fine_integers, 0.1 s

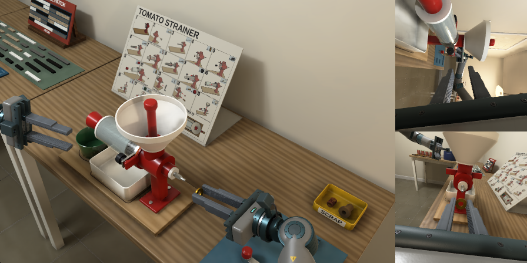R 587 -116 149, -1 97 -22, 100 1 0, 26. L 448 219 224, 36 -93 -8, 21 0 98, 36. Base. Camera 93 -508 888, 58 49 -65, 65 -76 2
58698,-11594,14941,-13686,-13758,-10867,2645,44778,21891,22403,15865,4618,1316,3596,0,0,0

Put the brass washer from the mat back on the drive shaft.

58723,-8510,15699,-12217,-12081,-12059,0,44769,21902,22402,15840,4619,1312,3597,4,-2,-1
